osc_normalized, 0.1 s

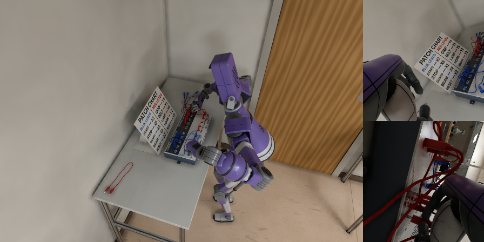R 348 -322 85, 88 26 -40, -28 96 0, 1, tips 17 34 107, 19 55 108, 7 45 64, -10 43 57. L 290 380 419, 16 -21 -96, -58 77 -26, 10, tips 17 -29 106, 18 -65 107, 6 -43 74, -10 -40 66. Base. Camera 273 1208 1466, 6 -71 -70, -100 -8 -1

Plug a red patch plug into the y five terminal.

[0.000, 0.000, 0.000, 0.000, 0.000, 0.000, 1.00, -0.008, 0.005, -0.002, 0.001, -0.011, -0.004, 0.000, 0.000, 0.000, 0.000, 0.000, 0.000, 0.000, 0.000, 0.000, 0.000, 0.000, 0.000, 0.78, 0.000, 0.000, 0.000, 0.000, 0.000, 0.000, 0.000, 0.000, 0.000, 0.000, 0.000, 0.000, 0.000, 0.000, 0.000]
